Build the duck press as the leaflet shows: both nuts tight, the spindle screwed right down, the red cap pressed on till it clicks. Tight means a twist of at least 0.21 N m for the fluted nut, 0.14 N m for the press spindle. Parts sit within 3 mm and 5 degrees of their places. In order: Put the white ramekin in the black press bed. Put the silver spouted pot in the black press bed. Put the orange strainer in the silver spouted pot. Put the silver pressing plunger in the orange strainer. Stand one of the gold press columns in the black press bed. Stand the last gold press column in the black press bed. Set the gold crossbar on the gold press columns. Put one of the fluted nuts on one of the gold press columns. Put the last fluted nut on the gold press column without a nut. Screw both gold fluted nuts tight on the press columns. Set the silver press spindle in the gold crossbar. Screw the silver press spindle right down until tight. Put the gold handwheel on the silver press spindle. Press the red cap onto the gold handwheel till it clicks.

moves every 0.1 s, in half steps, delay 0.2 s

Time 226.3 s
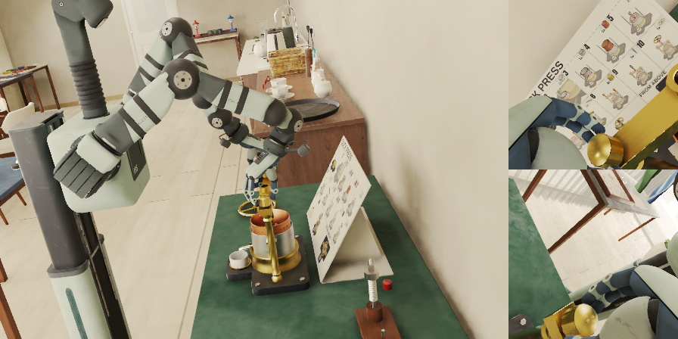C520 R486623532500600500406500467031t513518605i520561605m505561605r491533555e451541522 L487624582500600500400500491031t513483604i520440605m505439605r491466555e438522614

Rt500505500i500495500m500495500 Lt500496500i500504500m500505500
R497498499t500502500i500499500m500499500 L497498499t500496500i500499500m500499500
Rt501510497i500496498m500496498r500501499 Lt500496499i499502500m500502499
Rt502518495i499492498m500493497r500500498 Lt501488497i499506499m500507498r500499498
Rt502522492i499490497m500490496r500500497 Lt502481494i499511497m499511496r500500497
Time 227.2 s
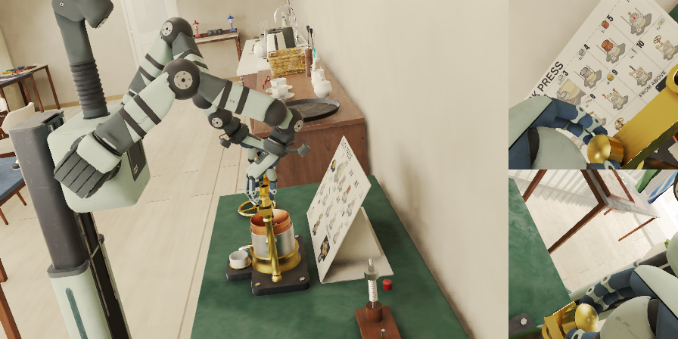C520 R487623532500600500403500475022t513522604i520556605m505557605r491534552e452541519 L487624581500600501400500501021t513478604i520444605m504444605r491466552e438522618

R494498499500596500500 L497498499500598500500t500480493r500500498
R496498501500598500500m500490496r500501498 L497498499500602500500e505536581
R496498501500596500500 L497498499497602499500r500499498
R496498501502598499500 L497498499499604498500
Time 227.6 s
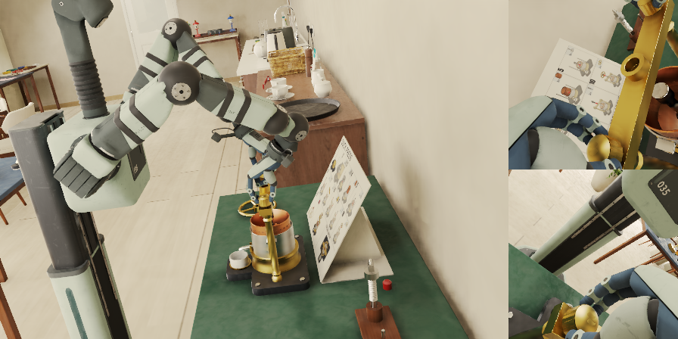C520 R486623532500600500411500546022t513522605i520556605m505556605r491534550e453539498 L487624581499600501426499567021t514477604i521445605m505444605r491466550e435525635

R497498499502600499500t501522493r500501498 L497498499500606500500
R497498499500598500500 L497498499500604500500r500499498
R496498501500602500500 L497498499500604500500
R496498501500600500500 L497500499500602500500
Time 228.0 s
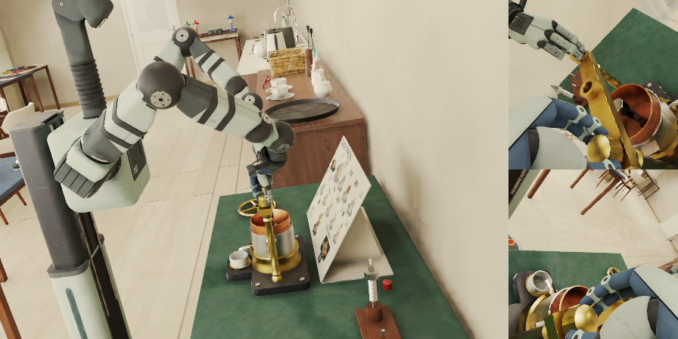C520 R486623531500600500477500597022t512522605i520556605m505556605r491535547e445535480 L487624582500600500507500600021t514478604i521445605m505444605r491465547e441532637

R497498499500598500500e463486460 L497500499500604500500
R498498501499598498500 L496498501500602500500
R497498499499600498500 L496498501500602500500
R496498501500602500500 L496498501500604500500
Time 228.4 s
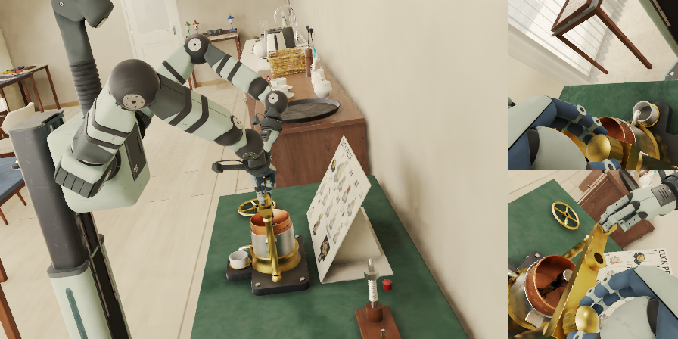C520 R486624532500600500543500590022t511522604i520556605m505556605r491535547e436531471 L487624582500600500569500572021t514478604i521445605m505444605r491464547e451538623

R496498501500600500500 L496498501502604499500
R497500499499598498500e513476576 L496498501502602499500
R497500499499598498500e529496577 L496498501500600500500
R497500499500598500500t504521493r500501500 L496498501501580502500
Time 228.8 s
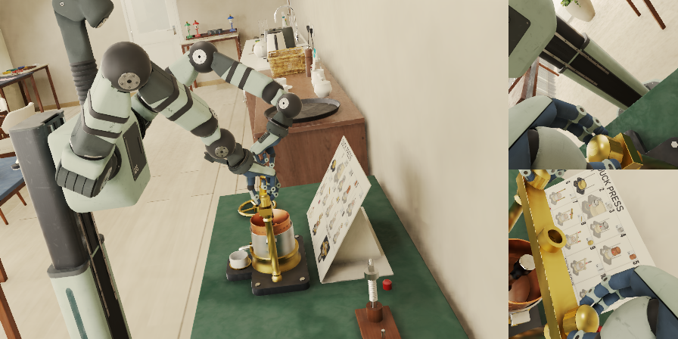C520 R486623532500600500593500536021t511522604i520556605m505557605r491535547e435524483 L487624582500600499600500501021t514478604i521445605m505444605r491464547e454541602

R497500499498598501500e516494630 L497498502502538499500t499480493r500499500
R497498502497582499500
R497498502499544498500 L496498501500500500500
hold
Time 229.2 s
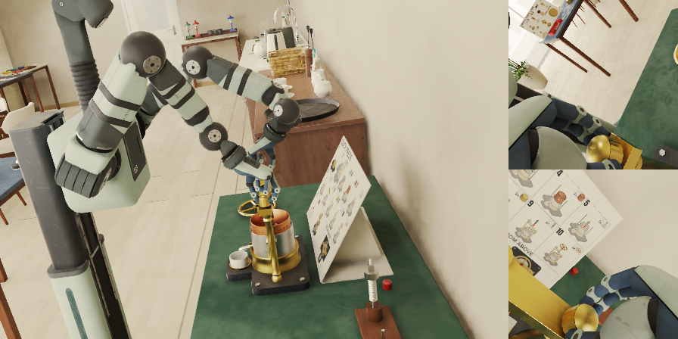C520 R486623532500600499594500467021t513522604i520556605m505556605r491536547e438523506 L487624582500600500593500464021t512478604i521446605m505444605r491464547e452542591

hold
hold
Rt501512497i499494499m500494498 L496498501499498498500t500488497i499504499m500506498
R497500499500498500500t500501500i500499500m500499500 L497500499499496498500t500499500i500501500m500501500
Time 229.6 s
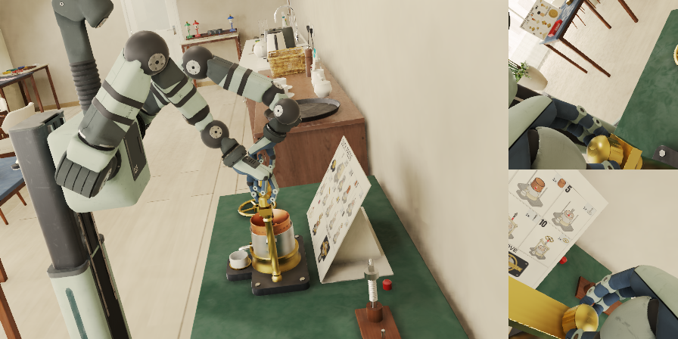C520 R486623532500600500593500463021t513522604i520556605m505556605r491536547e438523508 L487624582499600500593500464021t512478604i521446605m505444605r491463547e452542591

R497500499500490500500t500499500i500501500m500501500 L497500499500490500500t500501500i500499500m500499500
R496500501500478500500 L497500499500478500500
R498500501501448502500t500499500i500501500m500501500 L497500499500446500500i500499500m500499500
R498500501501418502500 L497498499500414500500t500501500i500499500m500499500
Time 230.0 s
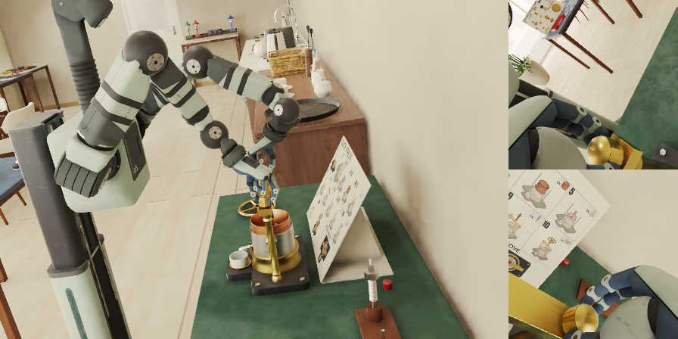C520 R486623532500600500596500471025t513521605i520558605m505558605r491536547e438522505 L487624582500600500596500473025t512481604i521444605m505442605r491463547e453542594

R497500499500408500500t500496500i500504500m500504500e489512384 L497498499500404500500t500504500i500496500m500496500
R496498498502406499500t499491499i500508500m500509499r500499504e481514401 L497498499500404500500t501508500i499491500m500492500r500501504
R497496499502404499500t499492500i500508500m500509500r500498505 L497498502500402500500t501508500i499491500m500492500r500503505
R498496501499402498500i500504500m500504500r500498506 L497498502500400500500t501504500r500502505
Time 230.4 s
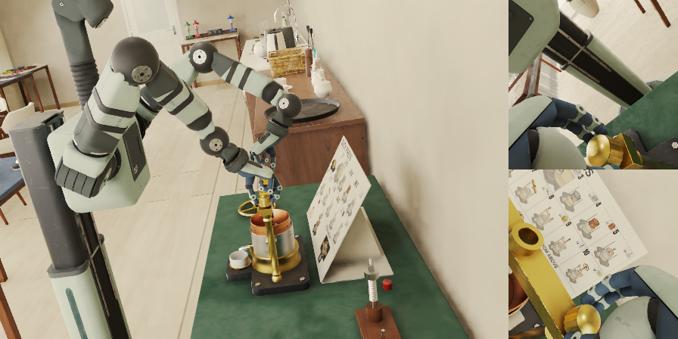C520 R486624531499600500593501536034t513517605i520562605m505563605r491536548e435524483 L487624581500600500591500541033t512484604i521439605m505438605r491464548e454540613

R500500500500400500500r500499504 L498498501499398498500t500501500r500501504
R500500500500400500500r500499503 L498498501499400498500r500500504e461480578
R499498498502400499500 L497498499500400500500
R497498499500402500500t500501500r500500501 L498498501500400500500
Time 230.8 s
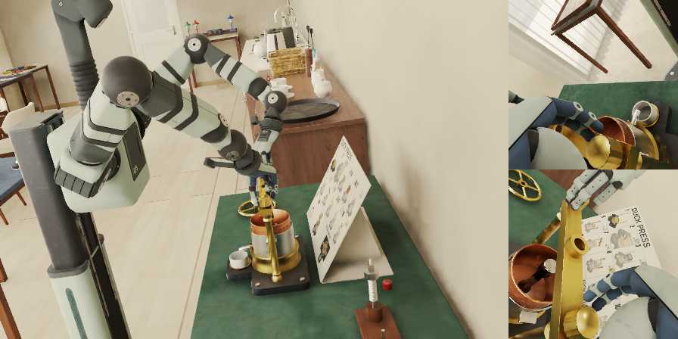C520 R486624532500600500534500594043t512511605i520567605m505567605r491534554e437532470 L487624581500600500527500596043t513488604i520433605m505433605r491466554e446535631

R497500499500402500500 L498498501499400498500
R497500499500402500500 L498498501499402498500
R497500499500400500500 L500498500500398500500
R497500499500402500500 L500498500502400499500
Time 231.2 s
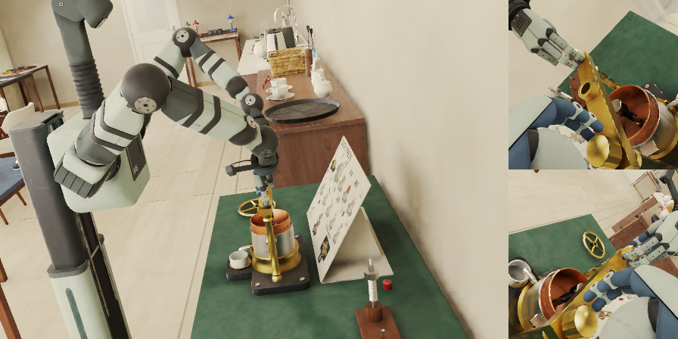C520 R486624531500600500469500595043t512512605i520567605m505567605r491534555e445536478 L487624582500600500460500592043t513488604i520433605m505433605r491466555e437530640

R497498499500406500500 L499498498502402499500e494466438
R496498498498408501500 L499498498500404500500e505476429
R494500499498408501500 L499498498499404498500e522494429
R496498501500406500500 L499498498501404497500e528504418
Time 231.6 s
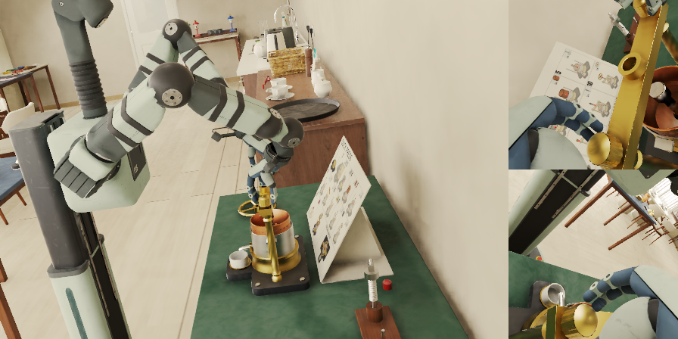C520 R486623531500600500413500549042t512512605i520566605m505567605r491534555e452539496 L487624582499600500408499539043t513488604i520433605m505433605r491466555e435523629

R498498501500404500500 L499498498501432497500
R497500499500404500500 L498498497500470500500
R496498501500434500500
R497498502499474498500 L497500502
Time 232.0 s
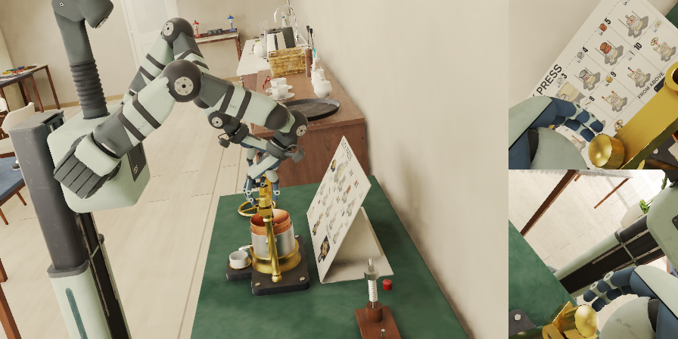C520 R486624531500600501403500478042t512512605i520567605m505567605r491534555e452540518 L487624581500600500400500491043t513488604i520433605m505433605r491466555e438522616

hold
hold
hold
R497498499
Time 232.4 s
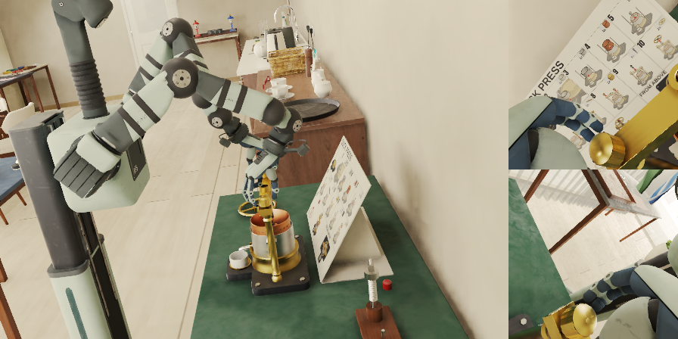C520 R486624532500600500406500466042t512512605i520566605m505567605r491534555e451540522 L487624582500600500400500491043t513488604i520433605m505433605r491466555e438523615

Rt500503500i500498500m501498500 Lt500497500i500502500m500503500
Rt500505500i500495500m501495500 Lt500495500i500505500m500505500
Rt500505500i500495500 Lt500495500m500505500
Rt500505500i500495500m500495500 Lt500495500i500505500m501505500
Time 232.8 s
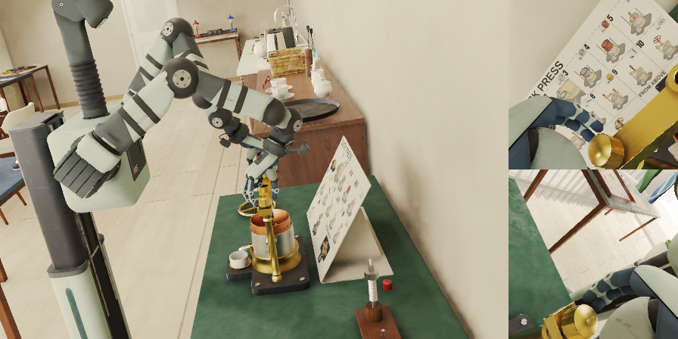C520 R486623532500600500406500467038t512514605i520564605m506565605r491534555e451540522 L487624582500600500400500491038t513486604i520435605m505435605r491466555e438523615

Rt500505500i500495500m500495500 Lt500496500i500505500m501505500
Rt500505500i500495500m500495500 Lt500496500i500505500m500505500
Rt500505500i500495500m500495500 Lt500496500i500505500m500506500
Rt500501500i500497500m500495500 Lt500496500i500505500m500506500
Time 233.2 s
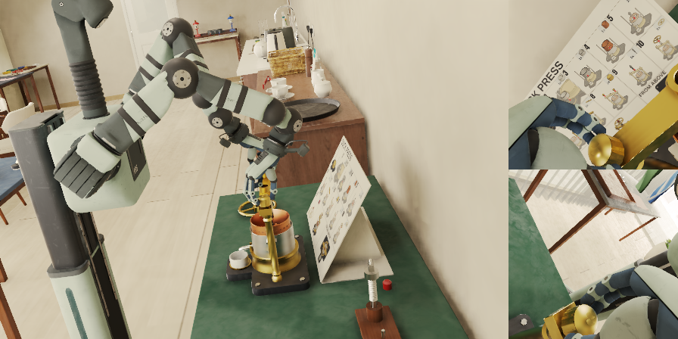C520 R486623532500600500406500467026t513520605i520558605m506559605r491534555e451540522 L487624582500600500400500491027t513481605i520442605m506442606r491466555e438523615

R497500499500512500500t500503499i500498500m500499500 L497500499500512500500t500499500i499501500m500501500
R497500499500548500500t501512497i499495499m499496498r500500499 L497500499500550500500t501490498i499504499m500504498r500500499e496504558
R497500499500582500500t502520494i499492497m499492496r500500497 L496502498500584500500t502482495i499508497m499508496r500500497e481500576
R497500499500596500500t503520494i498491497 L496500498500598500500t502479493i499512496m499510495e481506576
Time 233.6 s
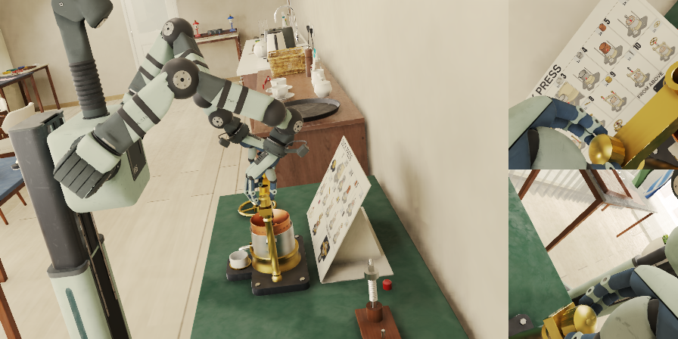C520 R486623532500600500402500482024t512521605i520557606m505557606r491534555e452540517 L487624582500600500400499508023t513479605i520443606m505444606r491466555e438523621

R496498498500596500500t504521493i498489497m500492497 L496498498500600500500
R496498498500596500500t505521493m500493498r500500498 L498498497500602500500i498513496m500510496r500500498
R496498498500600500500r500500498 L496496498499604498500r500500498
R496498498502600499500r500500498 L496496498499604498500i498512497r500500498
